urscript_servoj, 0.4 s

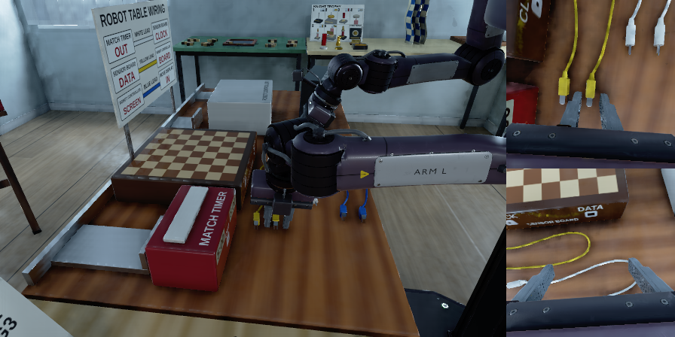R joints -13 15 -21 111 10 -65 16, 461 -161 856, 50 0 -87, 0 -100 0, 110. L joints 10 -2 1 78 -59 -75 -27, 485 100 799, 9 -25 -96, -99 -8 -7, 26. Torso joints 824. Base. Camera 459 613 1216, 12 -86 -50, -99 -14 -1
servoj([-0.2350, 0.2543, -0.3617, 1.9383, 0.1782, -1.1410, 0.2715]) # right
rq_move(0) # right
servoj([0.1718, -0.0287, 0.0092, 1.3592, -1.0353, -1.3078, -0.4703]) # left
rq_move(195) # left
set_torso([0.824])
set_base([0.000, 0.000, 0.0000])

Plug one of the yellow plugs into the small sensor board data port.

servoj([0.1718, -0.0245, 0.0048, 1.3547, -1.0293, -1.3012, -0.4725]) # left
rq_move(255) # left
set_base([0.000, 0.000, -0.0001])
